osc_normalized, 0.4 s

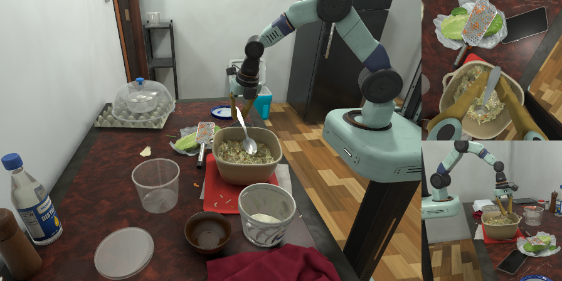R 370 -180 915, 12 -19 -97, -98 -20 -8, 13. Camera 534 583 1281, -8 -85 -51, -100 10 -1

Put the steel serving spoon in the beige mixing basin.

[-0.007, 0.011, -0.007, -0.085, -0.022, -0.006, 1.00]
